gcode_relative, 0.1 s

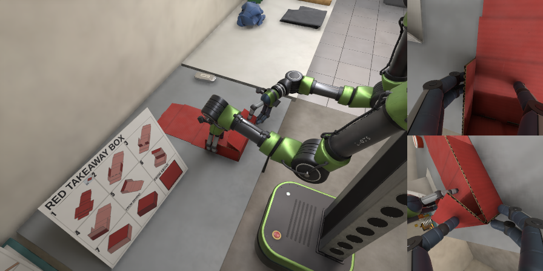R 437 -56 64, 35 60 -72, -36 -63 -69, 59, tips 0 -35 136, 12 48 146, -12 33 138. L 537 125 30, 2 22 -98, -1 -98 -22, 75, tips 0 78 142, 12 -14 144, -12 -14 144. Base. Camera 305 713 847, 28 -58 -76, -90 -43 0

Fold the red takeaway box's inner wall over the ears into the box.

T1 G91 G1 X1.3 Y0.4 Z-2.8 A-2.6 B1.8 C-2.4 S41.8
T2 G91 G1 X0.0 Y0.0 Z0.0 A0.0 B0.0 C0.0 S60.3
